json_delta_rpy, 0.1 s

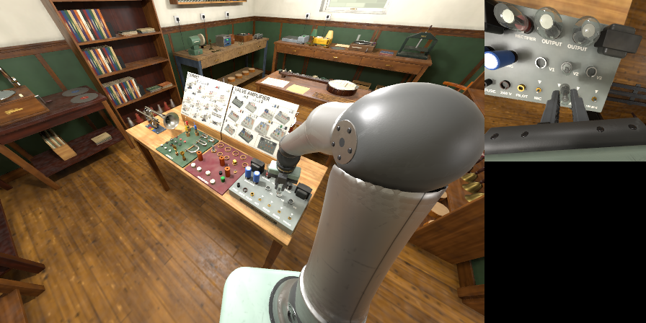R 418 31 161, 0 -1 -100, -29 -96 1, 17. Head 5 46. Camera 13 156 718, 70 6 -72, 8 -100 0

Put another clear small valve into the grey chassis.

{"arm": {"position": {"x": -3.5, "y": -14.8, "z": -7.1}, "rotation": {"roll": 0.0, "pitch": -0.1, "yaw": -1.4}, "grip": 0.09}}
